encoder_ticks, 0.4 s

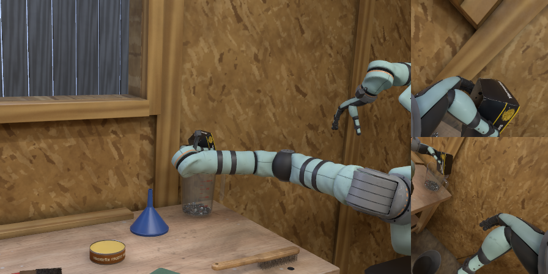R joints 151 49 -85 107 -109 106 -125, 405 10 306, 0 0 -100, 100 0 0, 81, tips 13 -10 103, 18 89 104, 3 89 105. L joints 102 17 105 72 131 128 139, 687 365 214, 33 -94 -2, -94 -33 12, 66, tips 10 5 104, 17 -72 105, 3 -74 105. Torso joints 176. Camera -699 1206 568, 83 -52 -19, -52 -85 4
3767,2610,1086,3261,808,3249,631,81,13,-10,103,18,89,104,3,89,105,3206,2239,3246,2868,3540,3502,3631,66,10,5,104,17,-72,105,3,-74,105,176

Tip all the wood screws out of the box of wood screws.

3767,2611,1086,3261,808,3249,632,81,13,-10,103,18,89,104,3,89,105,3215,2205,3147,2901,3477,3487,3558,51,14,-34,103,17,-48,101,3,-63,103,176
